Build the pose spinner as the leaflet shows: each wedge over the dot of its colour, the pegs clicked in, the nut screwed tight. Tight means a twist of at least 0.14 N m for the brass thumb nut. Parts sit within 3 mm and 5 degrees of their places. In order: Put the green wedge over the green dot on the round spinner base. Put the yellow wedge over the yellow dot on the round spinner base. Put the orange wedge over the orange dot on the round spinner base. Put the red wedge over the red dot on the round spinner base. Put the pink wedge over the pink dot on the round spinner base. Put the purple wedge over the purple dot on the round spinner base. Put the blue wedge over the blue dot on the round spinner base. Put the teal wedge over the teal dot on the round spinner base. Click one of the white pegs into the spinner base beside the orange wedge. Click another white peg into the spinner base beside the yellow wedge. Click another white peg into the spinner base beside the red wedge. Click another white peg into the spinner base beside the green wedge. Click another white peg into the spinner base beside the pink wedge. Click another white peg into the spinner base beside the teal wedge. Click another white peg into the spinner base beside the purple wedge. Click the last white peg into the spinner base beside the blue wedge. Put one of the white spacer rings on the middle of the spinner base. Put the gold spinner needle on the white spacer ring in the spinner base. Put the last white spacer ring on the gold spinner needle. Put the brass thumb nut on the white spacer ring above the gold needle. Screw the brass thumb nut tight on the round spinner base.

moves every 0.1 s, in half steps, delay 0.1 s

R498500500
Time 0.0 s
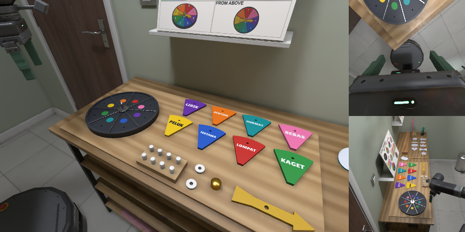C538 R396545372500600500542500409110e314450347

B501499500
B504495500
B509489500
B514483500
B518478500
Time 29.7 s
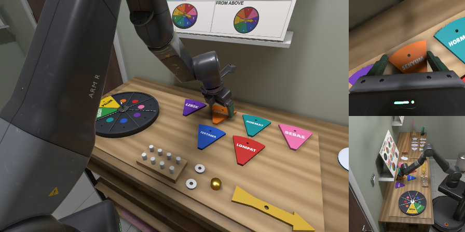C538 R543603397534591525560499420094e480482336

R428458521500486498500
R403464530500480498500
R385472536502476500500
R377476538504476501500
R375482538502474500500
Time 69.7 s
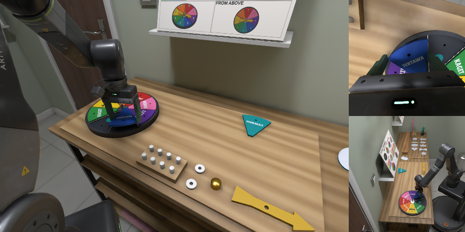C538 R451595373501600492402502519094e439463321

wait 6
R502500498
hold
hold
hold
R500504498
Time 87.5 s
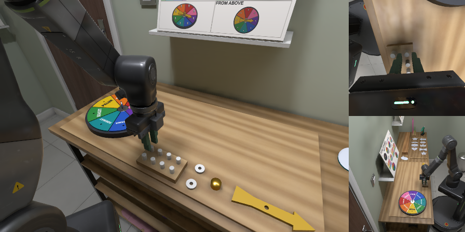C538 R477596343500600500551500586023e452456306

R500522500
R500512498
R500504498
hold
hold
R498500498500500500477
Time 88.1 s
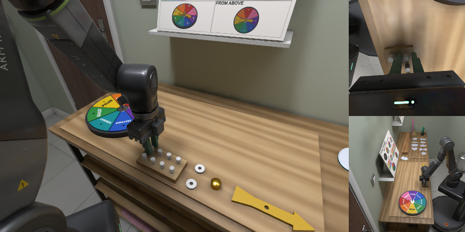C538 R477601344500600500551500586023e453459311

hold
hold
hold
hold
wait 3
R500488500
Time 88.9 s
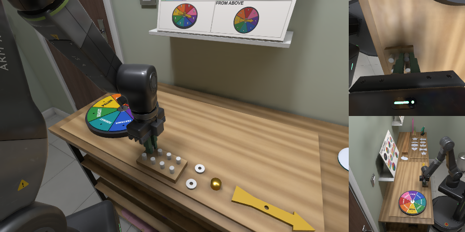C538 R477601344500600500551500586012e453459311

R500474502
R499456504
R496444509
R481444531
R467452554
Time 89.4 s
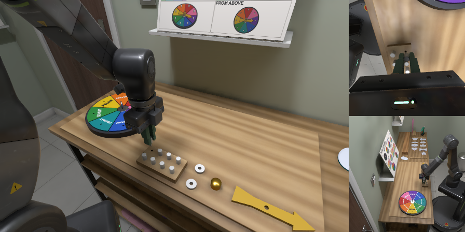C538 R476591345500600501551499586012e451455303

R456468587
R447482607
R441492616
R441494616
R441496618
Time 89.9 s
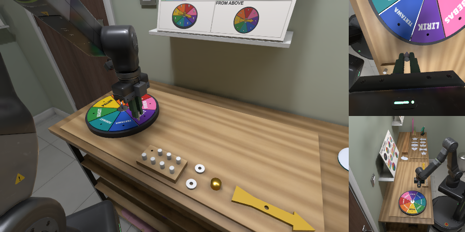C538 R463585371501600500551500586012e445457309

R440498620
R439502619
R439508618
R442514614
R445518611
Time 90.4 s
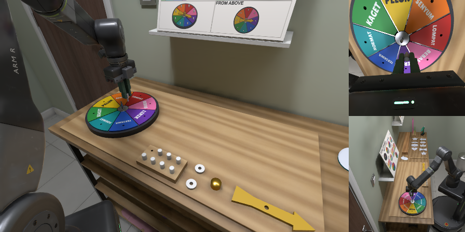C538 R447586403500600500551500586012e438468329

R448518605
R452516598
R463514574
R475510548
R489504522
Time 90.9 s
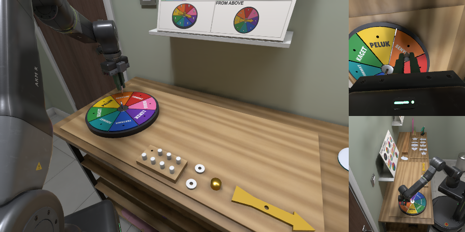C538 R435590427500600500551500586012e431484346

hold
hold
hold
R500508498
R500516498
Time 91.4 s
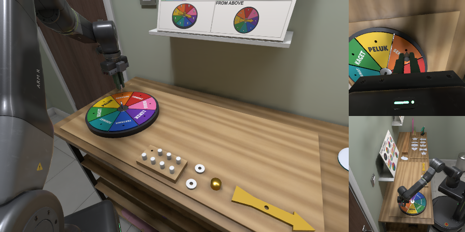C538 R434591429500600500551500586012e430486348

R500518498
R500514498
R500512498
R500510500
R500510500
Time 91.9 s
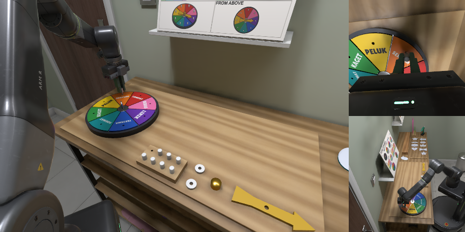C538 R434595429500600500551500586012e430488350

R502510500
R502514500
R502516500
R502518500
R500520500
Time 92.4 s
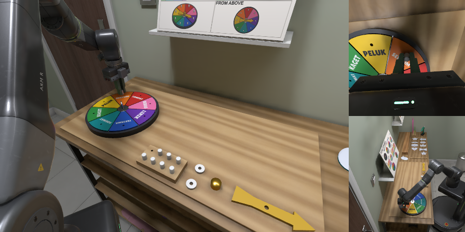C538 R434598429500600500551500586012e430489351

R500518500
hold
R500510500
R500504500
R500500500
R500496500
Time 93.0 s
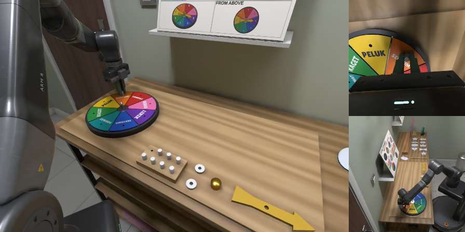C538 R434599429500600500551500586012e430490351

R500494500
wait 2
R500494500502500500515
R500494500502500500511
hold
R500494500500500500500
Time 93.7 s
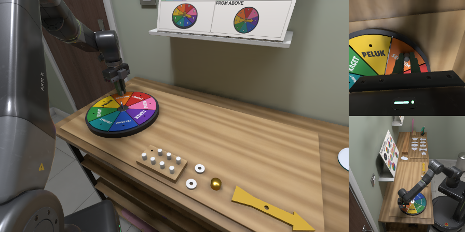C538 R434598429500600500551500586024e430490351

hold
hold
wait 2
R502488498
R503476497
R507456489
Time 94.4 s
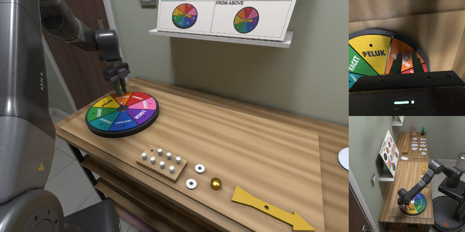C538 R434598429500600500551500586023e430489351

R509446477
R520448449
R530462421
R540476396
R547486383
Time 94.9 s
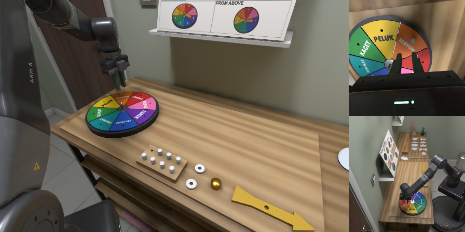C538 R438586419500600500551500586023e433478341

R552494376
R553500374
R551504374
R548508376
R550512376
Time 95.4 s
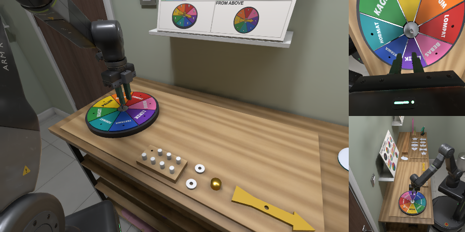C538 R451585387500600501551500586023e439463321

R552514376
R553514374
R551516374
R547522379
R543526391
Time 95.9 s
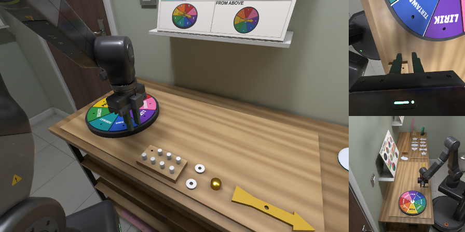C538 R464589355500600501551500586023e445455304

R535522418
R524514448
R512506476
R504502493
hold
